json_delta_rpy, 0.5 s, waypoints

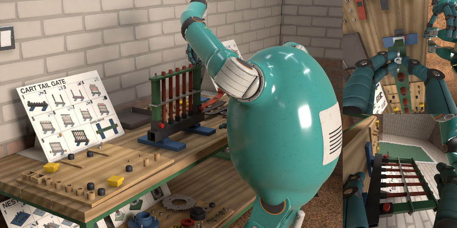R 287 -174 961, 23 95 21, -23 -16 96, 126, tips 0 -75 146, 12 74 147, -12 74 147. L 438 -171 1154, 0 0 -100, -99 17 0, 5, tips 0 12 145, 12 -11 146, -12 -11 146. Base. Camera -721 1568 1523, 58 -77 -28, -80 -60 -1

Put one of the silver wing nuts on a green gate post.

{"right": {"position": {"x": 0.0, "y": 0.3, "z": 0.1}, "thumb": {"thumb_x": 0.0, "thumb_y": 0.1, "thumb_z": 0.0}, "index": {"index_x": 0.0, "index_y": -0.1, "index_z": 0.0}, "middle": {"middle_x": 0.0, "middle_y": -0.1, "middle_z": 0.0}}, "left": {"position": {"x": 0.4, "y": 1.8, "z": -0.3}, "rotation": {"roll": 0.0, "pitch": 0.0, "yaw": -29.9}, "grip": 0.00, "thumb": {"thumb_x": 0.0, "thumb_y": -9.2, "thumb_z": -3.9}, "index": {"index_x": 0.0, "index_y": 5.5, "index_z": -2.0}, "middle": {"middle_x": 0.0, "middle_y": 7.2, "middle_z": -2.9}}}
